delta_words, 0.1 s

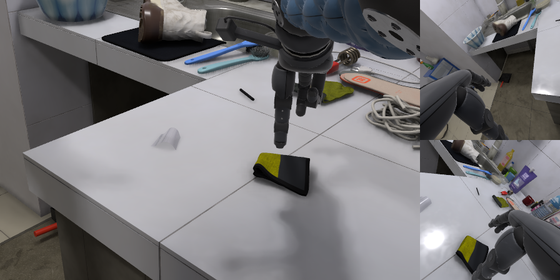R 124 310 632, 0 100 0, 31 0 95, 94, tips 17 -8 123, 29 103 124, 6 102 126, -13 40 66. L -381 223 616, 0 100 0, 7 0 -100, 96, tips 17 13 122, 29 -106 123, 6 -107 125, -18 -107 121. Camera 409, 2 48 88, 100 -4 0

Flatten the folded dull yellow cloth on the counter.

R right 19 up 37 near 22 tipaway 0 open 2t500495499i501503499m500506499r500500500 L right 0 tipaway 0
